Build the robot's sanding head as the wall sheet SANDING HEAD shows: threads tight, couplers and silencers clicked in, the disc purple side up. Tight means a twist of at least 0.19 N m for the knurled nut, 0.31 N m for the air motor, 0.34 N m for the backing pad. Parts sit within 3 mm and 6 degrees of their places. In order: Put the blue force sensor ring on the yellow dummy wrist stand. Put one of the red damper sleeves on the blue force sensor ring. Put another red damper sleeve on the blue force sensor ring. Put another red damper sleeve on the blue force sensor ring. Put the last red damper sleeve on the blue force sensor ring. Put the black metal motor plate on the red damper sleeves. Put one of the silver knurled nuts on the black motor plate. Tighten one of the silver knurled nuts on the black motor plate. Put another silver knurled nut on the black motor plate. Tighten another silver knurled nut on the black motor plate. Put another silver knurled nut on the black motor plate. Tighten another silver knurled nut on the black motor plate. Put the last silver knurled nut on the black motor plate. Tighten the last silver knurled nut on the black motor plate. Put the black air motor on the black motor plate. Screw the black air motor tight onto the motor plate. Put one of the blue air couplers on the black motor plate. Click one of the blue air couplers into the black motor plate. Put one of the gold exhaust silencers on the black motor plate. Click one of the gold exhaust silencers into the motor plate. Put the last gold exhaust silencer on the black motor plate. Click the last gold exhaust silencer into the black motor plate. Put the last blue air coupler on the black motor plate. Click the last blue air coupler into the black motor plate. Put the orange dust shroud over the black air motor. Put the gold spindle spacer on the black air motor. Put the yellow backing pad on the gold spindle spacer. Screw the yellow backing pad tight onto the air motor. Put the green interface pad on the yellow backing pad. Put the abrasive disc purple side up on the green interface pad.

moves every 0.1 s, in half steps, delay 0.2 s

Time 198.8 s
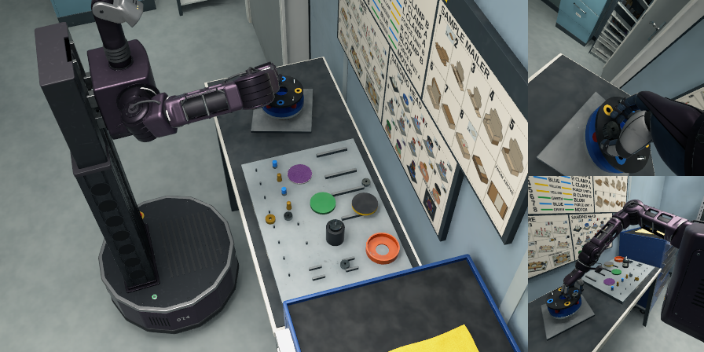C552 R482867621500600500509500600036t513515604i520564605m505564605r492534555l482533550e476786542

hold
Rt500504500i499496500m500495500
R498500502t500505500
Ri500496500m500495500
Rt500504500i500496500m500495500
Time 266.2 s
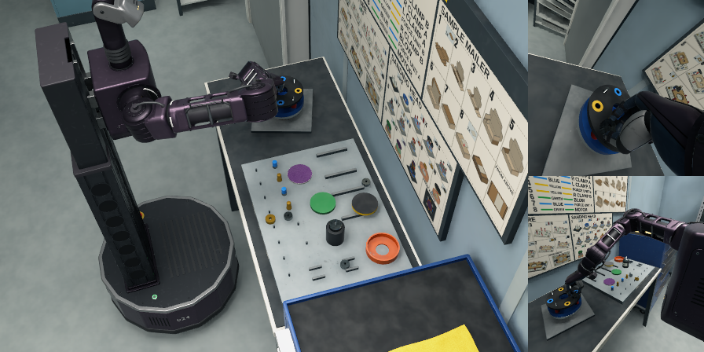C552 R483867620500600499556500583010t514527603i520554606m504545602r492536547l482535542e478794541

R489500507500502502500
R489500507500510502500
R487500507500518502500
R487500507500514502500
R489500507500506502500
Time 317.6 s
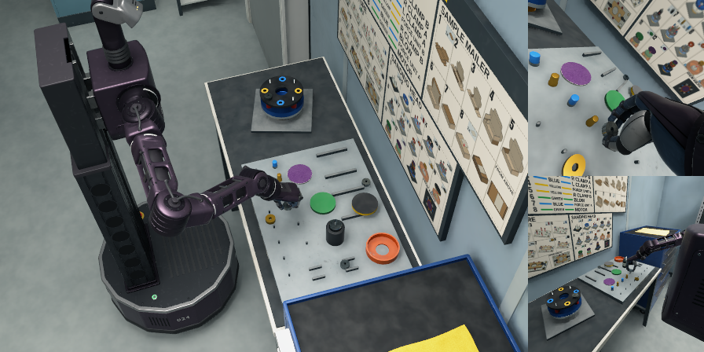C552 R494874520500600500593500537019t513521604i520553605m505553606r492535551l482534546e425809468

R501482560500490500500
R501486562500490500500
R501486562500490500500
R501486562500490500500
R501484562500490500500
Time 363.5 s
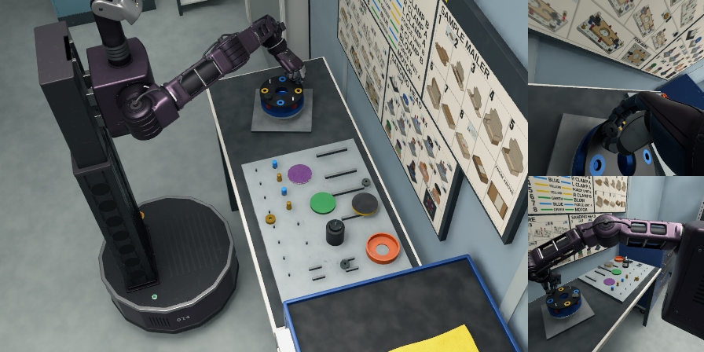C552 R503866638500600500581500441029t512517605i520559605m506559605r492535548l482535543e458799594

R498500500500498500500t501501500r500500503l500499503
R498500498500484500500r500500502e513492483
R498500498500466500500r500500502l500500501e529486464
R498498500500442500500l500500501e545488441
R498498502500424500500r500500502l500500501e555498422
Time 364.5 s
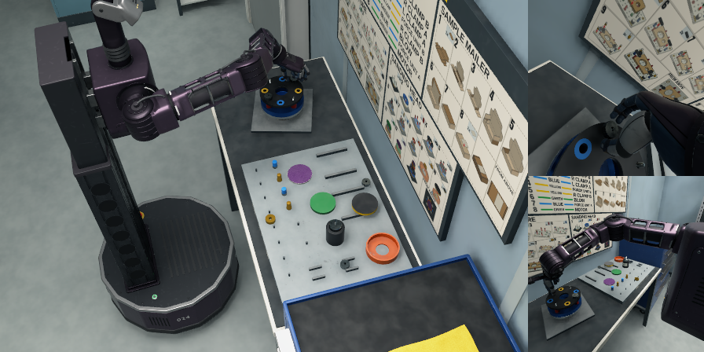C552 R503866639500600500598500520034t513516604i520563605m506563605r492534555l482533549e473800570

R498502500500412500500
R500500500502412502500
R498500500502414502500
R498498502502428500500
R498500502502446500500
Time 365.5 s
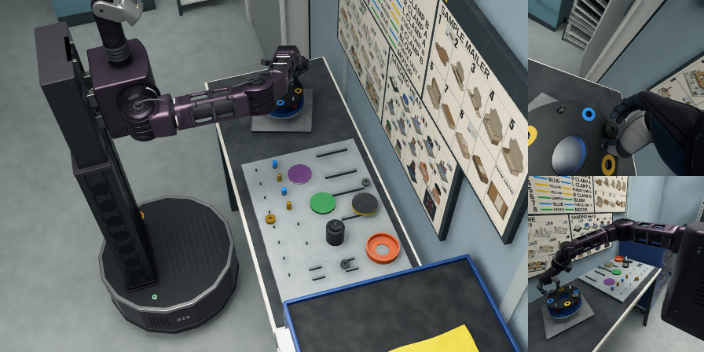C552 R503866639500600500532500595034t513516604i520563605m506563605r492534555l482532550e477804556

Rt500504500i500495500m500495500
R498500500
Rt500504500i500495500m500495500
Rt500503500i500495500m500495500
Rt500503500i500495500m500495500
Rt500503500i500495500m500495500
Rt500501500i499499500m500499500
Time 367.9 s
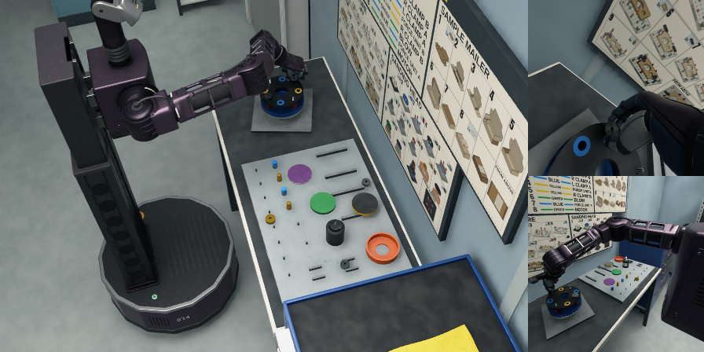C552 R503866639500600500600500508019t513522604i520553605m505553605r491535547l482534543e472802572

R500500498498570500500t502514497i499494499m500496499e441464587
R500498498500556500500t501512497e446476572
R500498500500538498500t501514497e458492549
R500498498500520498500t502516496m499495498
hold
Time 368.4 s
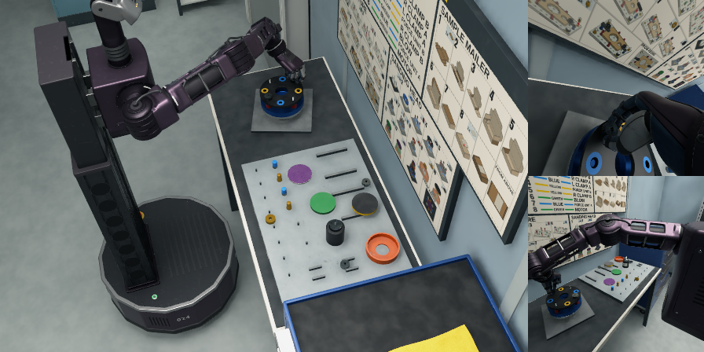C552 R503867638499600501584501445019t512521604i519553605m506552605r492536547l482535543e459799592

R500500498
Rt503518495i499493498m500494498
Rt502516496m500495498
Rt501507498i500497499m500498499
Rt500499500i500501500m500501500
Rt500497500i500503500m500503500
Rt500496500i500505500m500505500
Rt500494500i500509500m500509500r500498502l500499502
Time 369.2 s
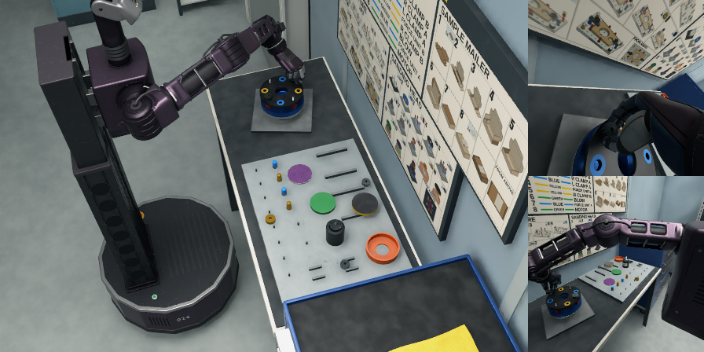C552 R503866638500600501580500440021t512519605i520553605m505553605r492536547l482535543e458799593

Rt501495500r500499503l501498503
Rt501499500i500504500r500498506l501498505
R498498500500498500500t501502500l500500503
R498500500500486500500t500502500r500500503l500500503
R498500500500468500500r500500502e525488470
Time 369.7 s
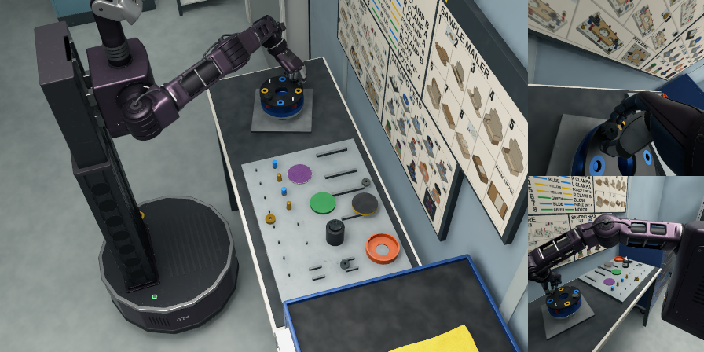C552 R503867638500600500581500441036t513514605i520562605m505562605r492534552l482533547e459799593

R498500500500444502500r500500502l500499502e543488443
R498498500500424502500l500500501e557500422
R498496502500414500500e558512410
R498498502502412500500e552524410
R498498502502412500500e539514417
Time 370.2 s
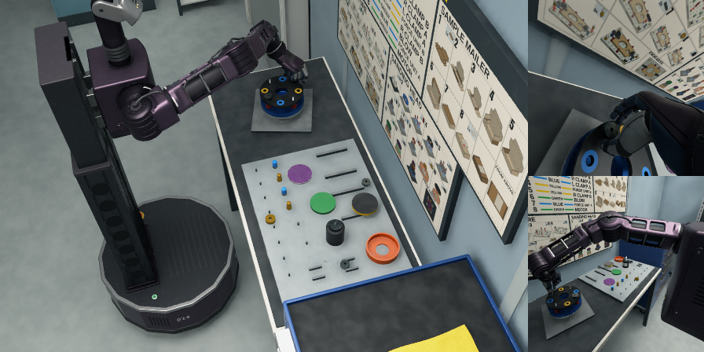C552 R503867638499600499598501480034t513516605i520562605m505562605r492534555l482533550e469798579

R498500502502412500500
R498498502502410500500
R498498502500410500500
R498500500500412500500
R498502502500414500500
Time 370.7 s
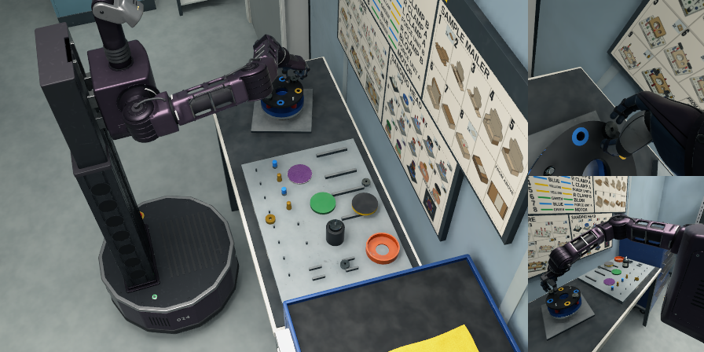C552 R503866639500600500584501555034t513516605i520562605m505562605r492534555l482533550e476799561

R498500502502428500500
R498498502502442500500
R498498502502464500500
hold
R498500500
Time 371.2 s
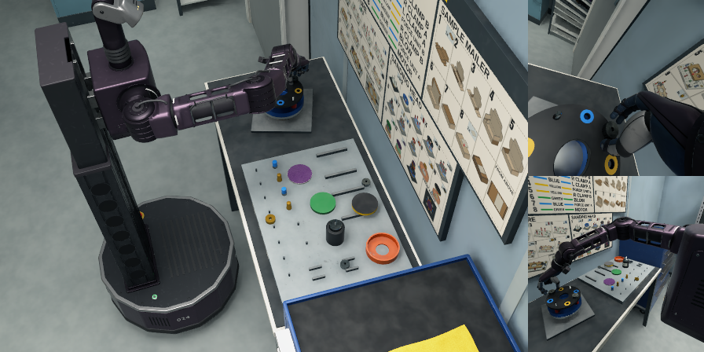C552 R503866639500600500535500594034t513516605i520562605m505562605r492534555l482533550e477804556

hold
hold
Rt500505500i500495500m501496500
hold
Rt500505500i500495500m500496500
Rt500505500i500495500m500496500
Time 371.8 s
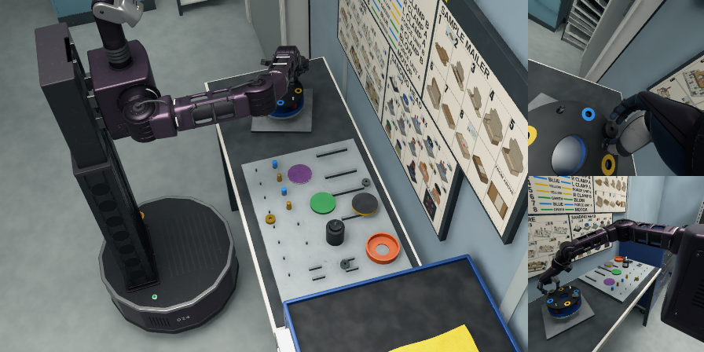C552 R503866639500600500532500595028t513519605i520559605m506559605r492534555l482533550e477804555

Rt500504500i500495500m500496500
Rt500499500i500494500m500496500
R498500502500504500500i500499500m500496501
R498500502500516500500m500495500
R498500500498534500500t500504499i500496499m500500499
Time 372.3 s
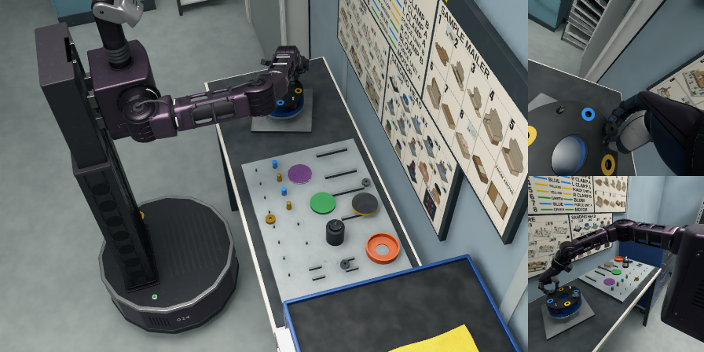C552 R503866639500600500533500594022t512520605i520554606m505554605r492534555l482533550e477804556

R498500498498556500500t501512498i499493498m500497498r500500499l500500499
R498500498498570500500t502516496i499491497m499494497r500500497l500500498
R498498500500576500500l501500498
R500498500502576500500t502514496i498490497m499492497r500500498l501500498
R500498500502578500500t502512497i498491498m500494498r500500498l501500498
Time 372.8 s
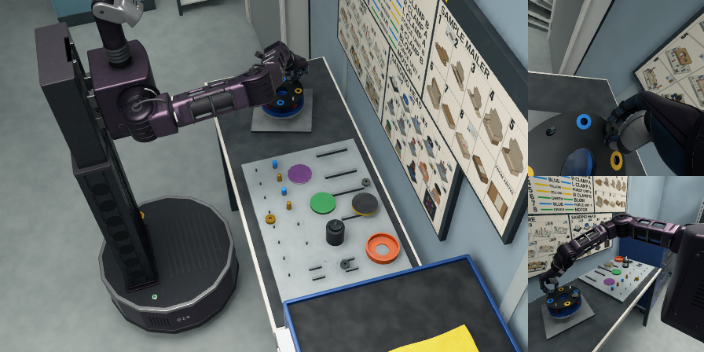C552 R503866639499600499572501569018t512523604i521553605m505554605r492534553l482533548e476798560

R500498500500578500500r500500498
R500498500498576498500r500500498l500500498e484520551
R498498500498576498500m500496498r500500498l500500498e484542547
R498500498500576500500t503515496i498492497m500495498r500500498
R498502496500576500500t504517495r500501498l500501498
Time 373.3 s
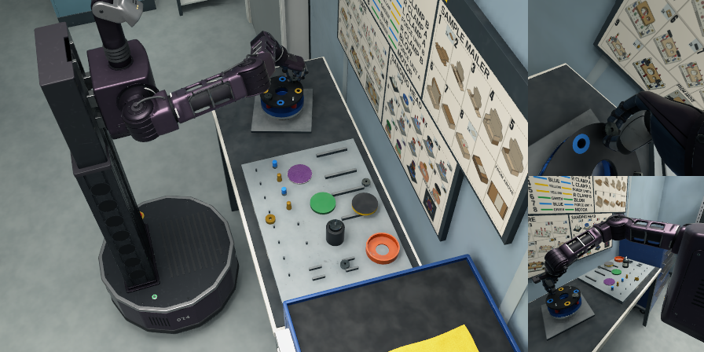C552 R503866639500600500600500509018t511522605i521552606m505552605r492534550l482533545e472802572

R498500496498576500500i498492497
R498500496498572500500t502514497i498493498m500497499r500501499
R498498498500558500500r500501499l500501499
R500498498500540498500t501515496i498491497m500496498
R500498498500520498500
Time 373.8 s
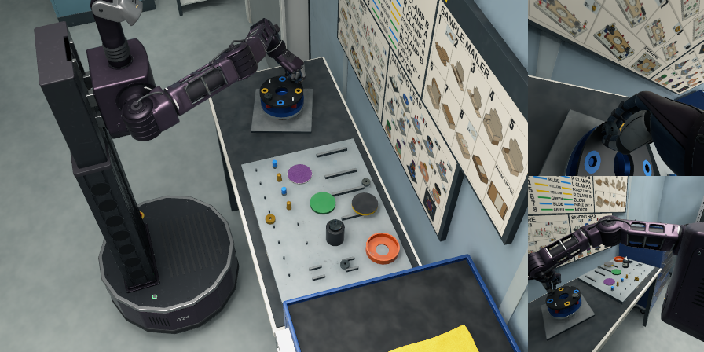C552 R503867638499600500588501452018t513522605i520553606m505552605r492535548l482534543e464800586

Rt502514496i499492498m500497499r499501499
Rt503516495i499491497m500496498
Rt503518495m500495498
Ri498491497
Rt501508498i499496499m500498499
Rt500499500i500501500m500501500
Rt500497500i500503500m500503500
Rt500496500i500505500m500505500
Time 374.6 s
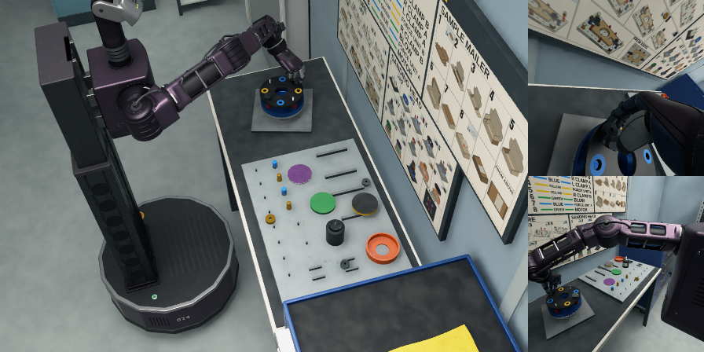C552 R503866638500600501581500441019t512520605i521552606m505552604r491536547l482535542e459799593

Rt500494500i499511500m500509501r500500501l500499501
Ri499508500r500498505l500498504
Rt500499500r500499504l500499503
Rl501499505
Rt501502500r501498503
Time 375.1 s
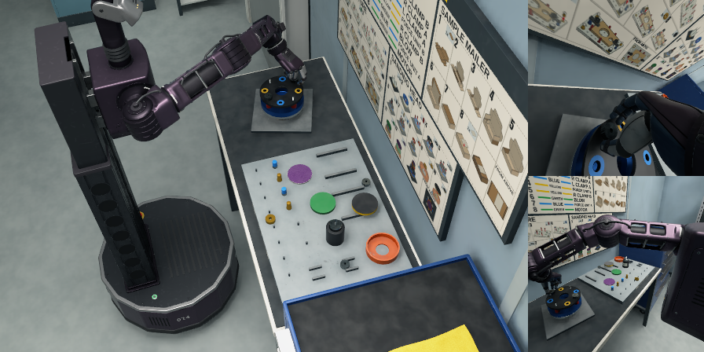C552 R503866638500600501581500441036t512514605i520562606m505562605r491535551l482533545e459799592

Rl500500503
R498500500500488500500r500499503
R498500500500472502500l500500501
R498500500500448502500r500501502e536486451
R498500500500426500500e552496426
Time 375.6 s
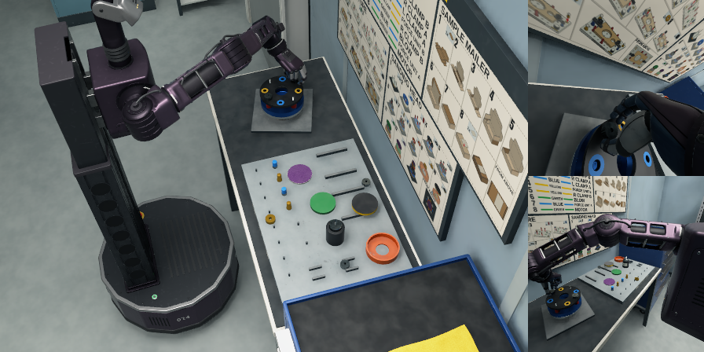C552 R503867638500600500586501448034t513516605i520563606m505562605r492533554l482533549e461797591

R500498502500414500500e558512410
R500496502502412500500e554524408
R498498502502412500500e543520415
R498500502502410500500e530504426
R496500502500410500500
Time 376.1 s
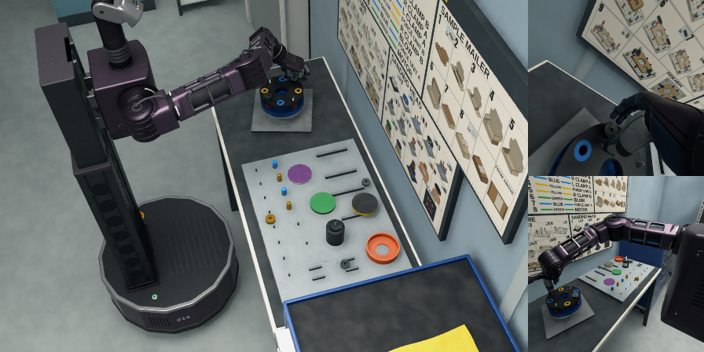C552 R503866639499600500599501517034t513516605i520563606m505562605r492534556l482533550e473800571

R496500500500412500500
R498500500500412500500
R498500500502414500500
R500500502502426500500
R500500502502440500500
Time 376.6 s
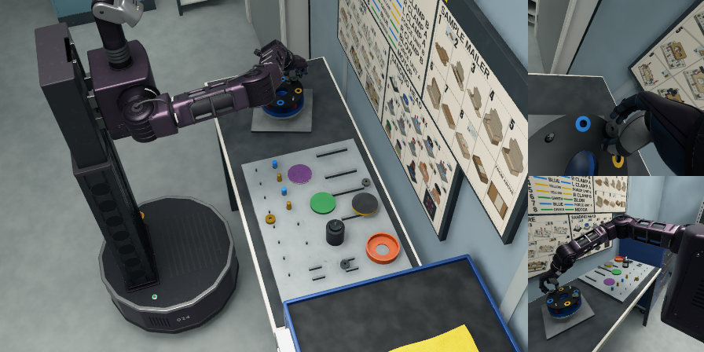C552 R503866639500600499558501581034t513516605i520563606m505562605r492534556l482533550e477800558

R498500502502462502500
hold
R498500500500496500500
hold
hold
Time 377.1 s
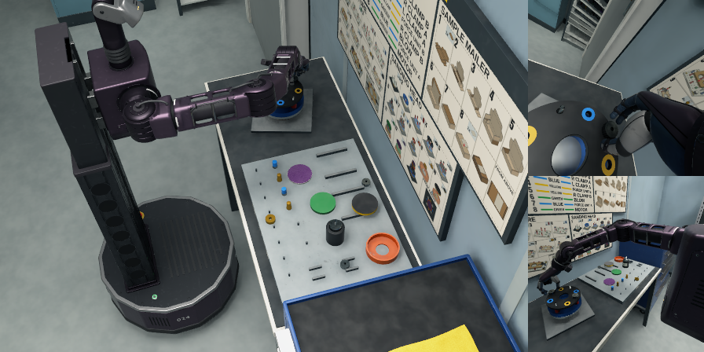C552 R503866639499600500532500595034t513516605i520563606m505562605r492534556l482533550e477804555

Rt500506500i500494500m501495500
hold
Rt500506500i500494500m500495500
Rt500505500i500494500m500495500
Rt499500500i500494500m500495500
Ri500498500m500494500
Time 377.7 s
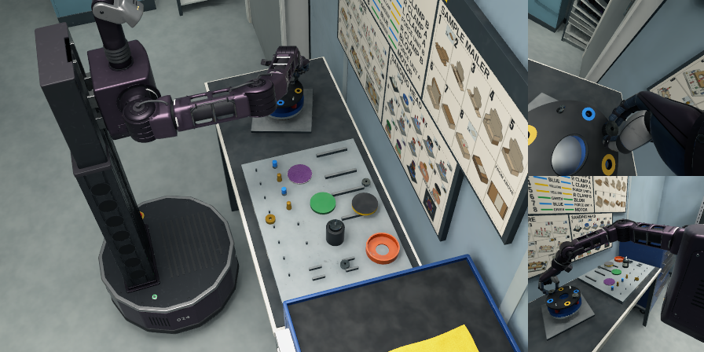C552 R503866639500600500532500595022t513522605i520556606m505556605r492534556l482533550e477805555

Rt500506499i499496499m500498499
Rt501515496i499494497m500496497r500500498l500500498
Rt502519494i499492497m499494496
Rt501514496i499493498m499495498r500500497l501500498
R498498502500504500500l501501498
R498498502500516500500i498492498r500500498
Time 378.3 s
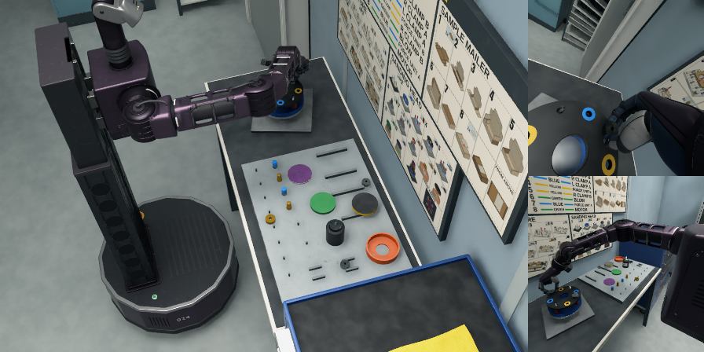C552 R503867639500600500532500595018t513523604i520554605m505554605r492534554l482533548e477805555

R498498502500532500500t501513496r500500498l500500498
R498498500498552500500
R500498500498568500500t502514496r500500498l500500498
R500498500500576498500
R500498500500578498500t503515495i499491497m500494497r500500498l500501498
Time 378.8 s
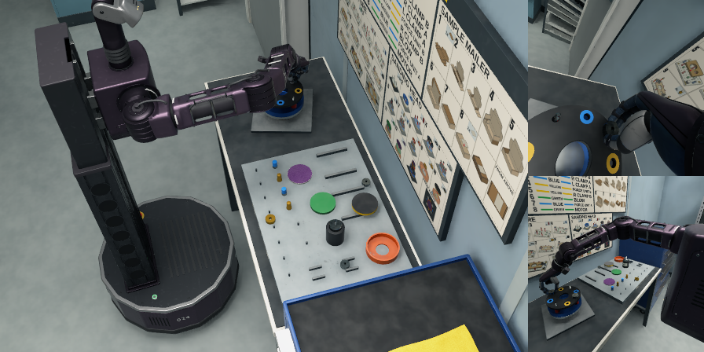C552 R503867639499600500556501583018t512524604i520554606m505554605r492534551l482533545e476799559

R500498500500578500500t502517495i499490497m500493497
R500498500500578500500t502515496i498491497m500494498r499501498
R500498500500576500500t502514496i498492498m501496499l500501499e484518549
R500498500500576500500t502516495i498492497e484538545
R500498498500576500500t502518494i498491497m500495498r500501499e482540549
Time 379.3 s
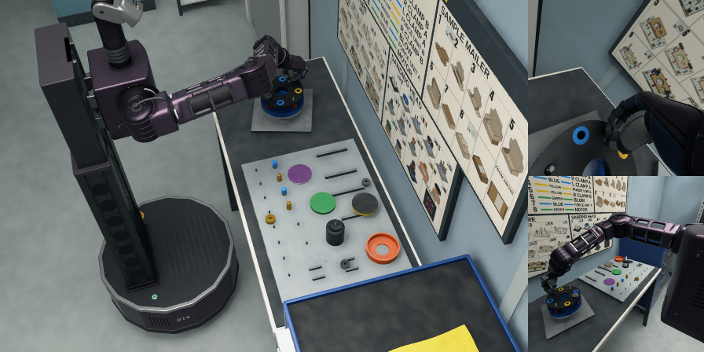C552 R503867639499600500593501536018t513523604i521553605m505553604r492534548l482534543e474798567

R498500498500578500500t502520494
R498502498498576500500t503520494r500501500
R498500496498572500500r500501500
R500498496500560500500
R500498498500544500500
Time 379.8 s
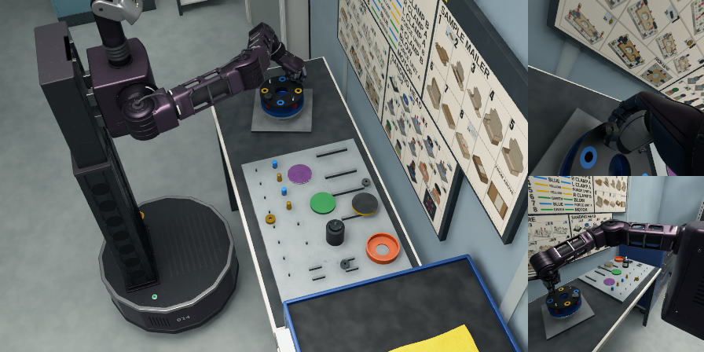C552 R503867639499600500593501464018t513523605i520553605m505552605r492535547l482535543e465800586

R500498498500524500500
R500498498
hold
hold
Rt501514496i499493498m500496498
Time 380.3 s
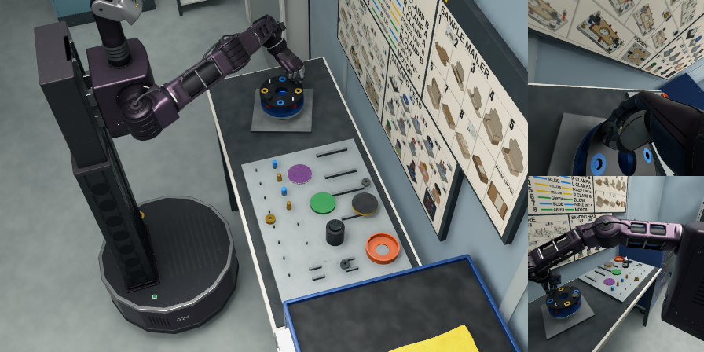C552 R502866639499600501580501440018t513523605i520553605m505552605r492536547l482535543e459799593

Rt500504499i500498499m500499499
Rt500499500i500501500m500501500
Rt500497500i500504500m500504500
Rt500496499i500507500m500506500
Rt500494500i500508500m500508501r500499504l500499501
Rt500495500r500499503l500498505
Rt500499500r500499506l500499503
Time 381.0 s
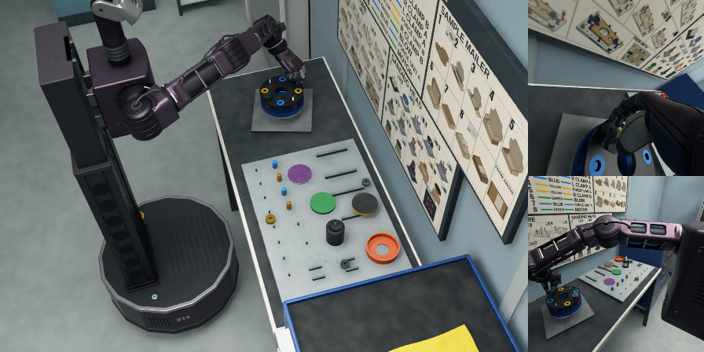C552 R503866638499600500580501440030t512517604i520560605m505559605r492535548l482535543e459799593

R498500500500496500500m501502500r500499504l501498503
R498500500500480500500r500499504l501499503
R498498500500460500500t500501500r500500502e529482464
R498498500500438500500e545486438
R498500502500422500500r500500501l500500501e555502418
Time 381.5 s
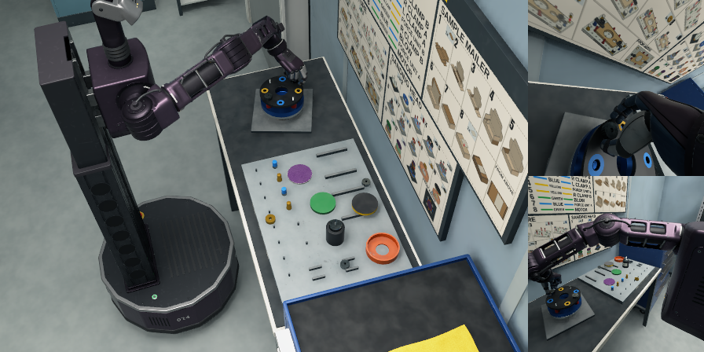C552 R503867638499600500588501452035t512515604i520563605m506563605r492534555l483532549e461797590

R498498502502414500500e556516410
R498498502502410500500l500500501e550522410
R498498502502410500500
R498498502500412500500
R498502500500412500500
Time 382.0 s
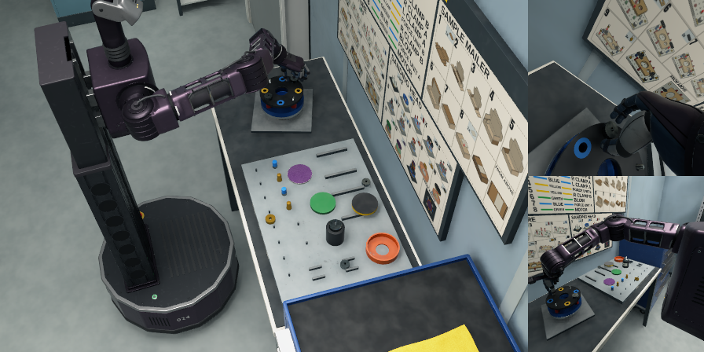C552 R503866639499600500597501524034t513516604i520563605m506563605r492534556l482532550e473799569

R498500500500412500500
R498500500502412500500
R498500502502416502500
R500500502502430500500
R500498502502448500500
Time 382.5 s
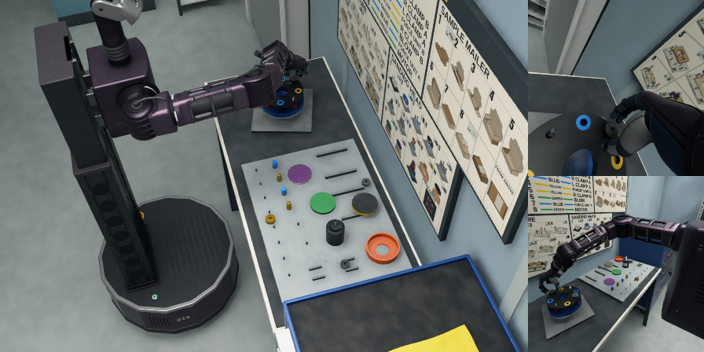C552 R503866639500600499554501584034t513516604i520563605m506563605r492534556l482532550e477800557

R498500500500472500500
hold
R498500502500498500500
hold
hold
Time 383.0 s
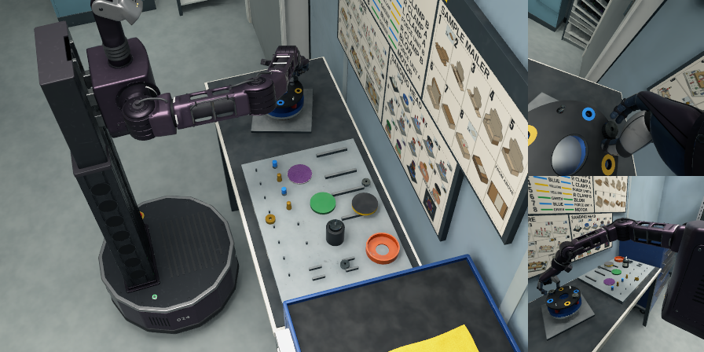C552 R503866639500600500532500595034t513516604i520563605m506563605r492534556l482532550e477803556

hold
Rt500505500i500495500m500495500
hold
Rt500505500i500495500m500495500
Rt500504500i500495500m500495500
Rt500504500i500495500m500495500
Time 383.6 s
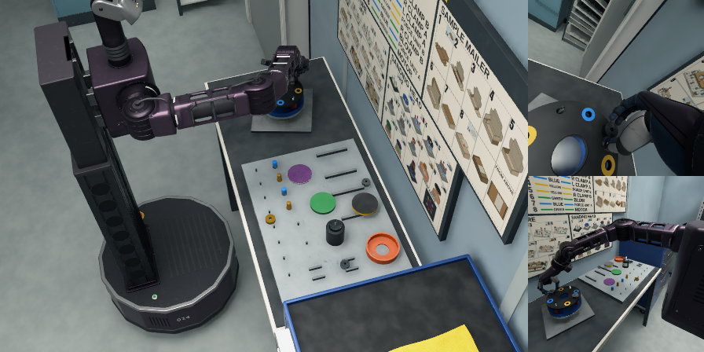C552 R503866639500600500532500595025t513520604i520558605m506558605r492534556l482532550e477804556

Rt500499500i500495500m500495500
Rt500501500i500499500m500499500
Rt501509498i499497499m499497498r500500499l500500499
Rt501516496i499494498m499495497r500500497l500500498
Rt502520494i499492497m499492497
R498498500500508500500t501518494r500500497l501500498
R498498500500522500500t501518494i498491497m500492497l501501498
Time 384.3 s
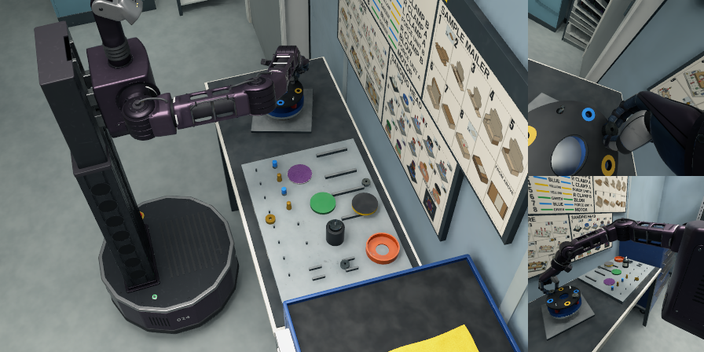C552 R503866639500600500532500595018t513523604i520554605m505553605r492534554l482532549e477804556

R498498502500542500500r500500498
R500498500498560500500t502517495r500500498l500500498
R500498500500572500500r500500498l500500498
R500498500500576500500
R500498500500578500500r500500498l500501498
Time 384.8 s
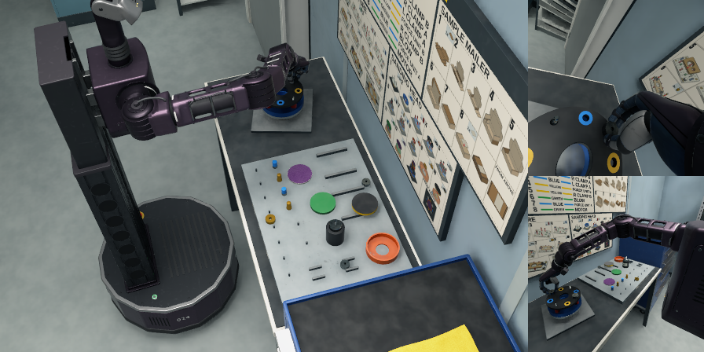C552 R503866639499600499560501580018t512523604i520554605m505553605r492534551l483533546e476798559

R500498500500578500500
R500498500500578498500
R500498500500576498500t501518494r500501499l500501499e484528547
R500498500500576500500e484550543
R500500498500576502500e478534552
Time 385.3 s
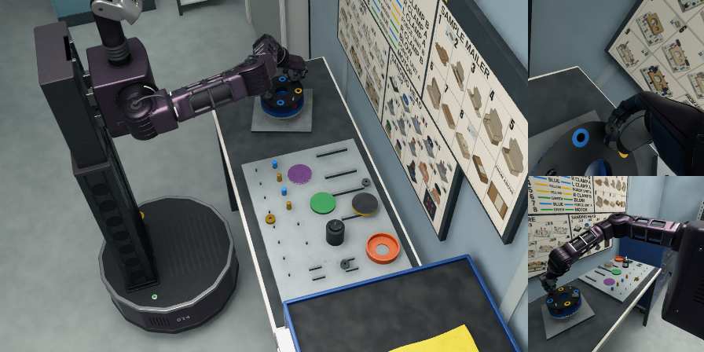C552 R503866639500600500597500524018t513522604i520553605m505552605r492534548l482534543e473799570

R498502496498578500500
R498502496498576500500m500494498r499501499
R498500496500570500500
R500498496500554500500
R500498498500534500500
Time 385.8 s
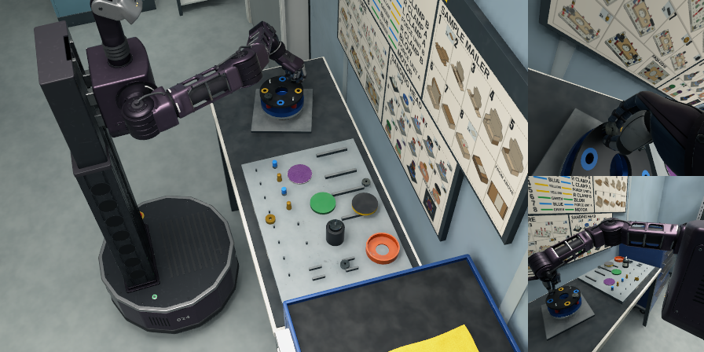C552 R503867639499600500591501459018t512522604i520553605m505552605r492535547l482535543e464800587

R500498498500516500500
hold
hold
Rt502514496i499494498m500496498
Rt501505499i500498499m500498499
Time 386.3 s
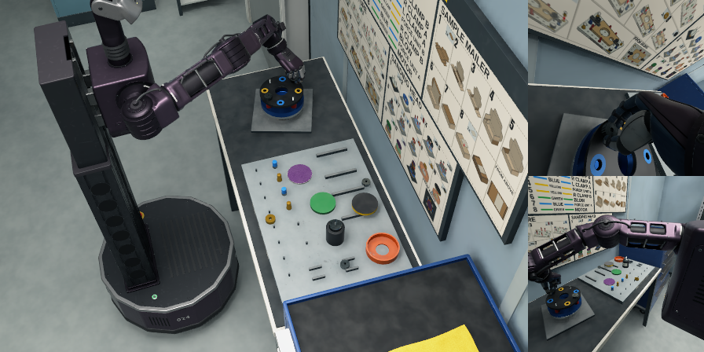C552 R503866639500600500580500440018t512522604i520553605m505552605r491535547l482535543e459799593

Rt500499500i500501500m500501500
Rt500497500i500503500m500503500
Rt500496500i500505500m500506500
Rt500495499i500508500m500509500r500500503l500500502
Rt501496500r500499503l500499502
Rt501499500r500499506l501498505
R496500500500498500500t501501500r500500503l500499503
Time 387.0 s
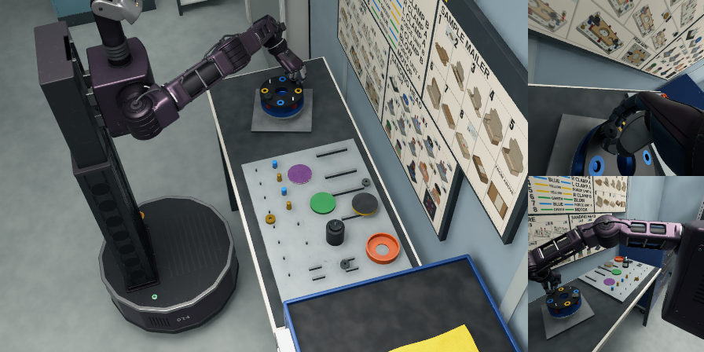C552 R503866638500600500581501441032t512515604i520560605m505560605r491535549l482535544e459799593

R496500500500482500500r500500503
R498500500500464500500t500501500l500500501e525482468
R500498500500440500500r500500502l500500501e543486441
R498498500500422500500l500500501e555498420
R498498502500412500500l500500501e558518408
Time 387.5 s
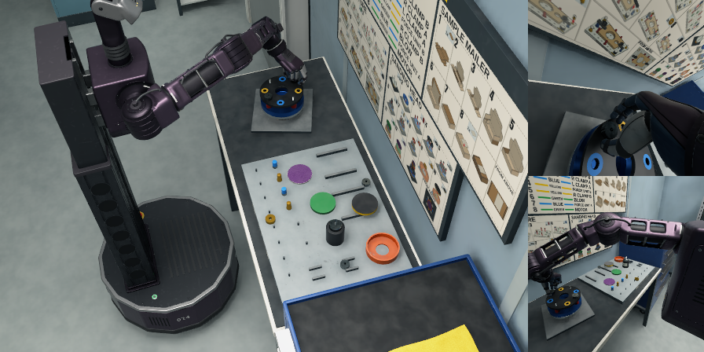C552 R503867638500600500587500451034t513516604i520562605m505562605r491534553l482533547e461797590

R498498502502412500500r500499501l500500501e550524410
R500498502502412500500l501500502e537510419
R498500502502412500500e528504430
R498498502500410500500e521498440
R498500500500412500500
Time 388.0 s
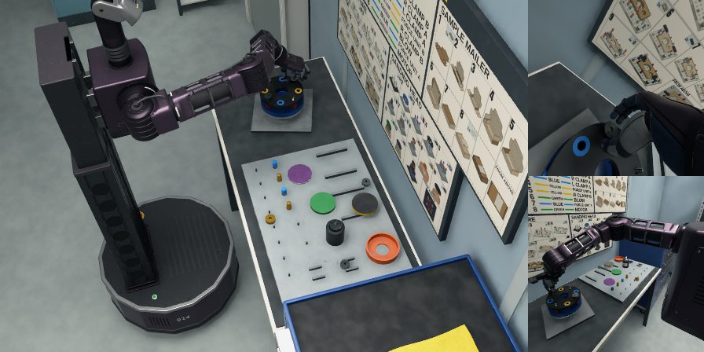C552 R503866639500600500596500530034t513516604i520562605m505562605r491534555l482533550e474799566

R498502500500414500500
R498502502502416502500
R498500502502430502500
R500498502502446500500
R498500502502470500500
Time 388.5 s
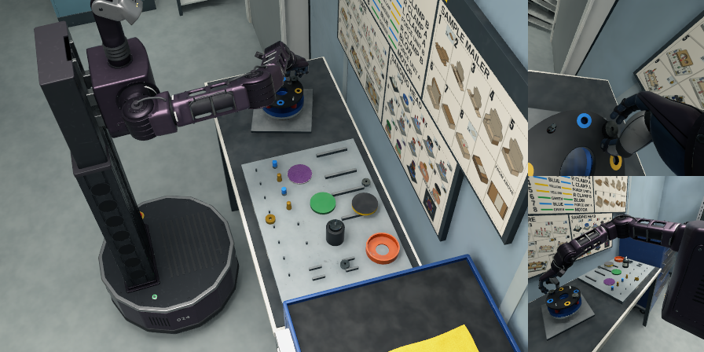C552 R503866639500600499549501587034t513516604i520562605m505562605r491534555l483533550e477801557

R498500500500488500500
R498500500
R498498500500500500500
hold
hold
